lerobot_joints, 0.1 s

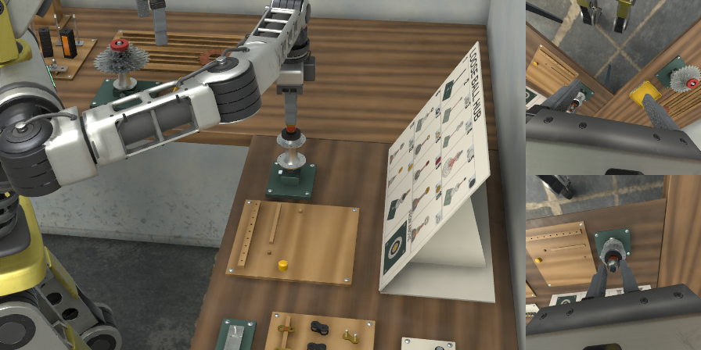R joints 99 6 -99 60 -78 87 -102, 534 -14 156, 0 0 -100, 42 91 0, 24. L joints 131 39 -94 114 128 -97 76, 319 121 324, 0 0 -100, 0 100 0, 110. Torso joints 433. Base. Camera 1 -1300 1046, 28 75 -60, 93 -36 -3
{"right_j1.pos": 99.1, "right_j2.pos": 5.7, "right_j3.pos": -99.3, "right_j4.pos": 59.6, "right_j5.pos": -78.0, "right_j6.pos": 87.5, "right_j7.pos": -102.3, "right_grip.pos": 22, "left_j1.pos": 130.8, "left_j2.pos": 39.0, "left_j3.pos": -94.3, "left_j4.pos": 114.1, "left_j5.pos": 127.7, "left_j6.pos": -96.6, "left_j7.pos": 76.1, "left_grip.pos": 100, "t1.pos": 433.4, "forward.pos": 0.0, "left.pos": 0.0, "turn_left.pos": 0.0}

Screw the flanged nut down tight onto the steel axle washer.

{"right_j1.pos": 98.3, "right_j2.pos": 5.8, "right_j3.pos": -97.8, "right_j4.pos": 59.7, "right_j5.pos": -79.4, "right_j6.pos": 88.3, "right_j7.pos": -127.1, "right_grip.pos": 22, "left_j1.pos": 130.8, "left_j2.pos": 39.0, "left_j3.pos": -94.3, "left_j4.pos": 114.1, "left_j5.pos": 127.7, "left_j6.pos": -96.6, "left_j7.pos": 76.2, "left_grip.pos": 100, "t1.pos": 433.4, "forward.pos": 0.0, "left.pos": 0.0, "turn_left.pos": 0.0}
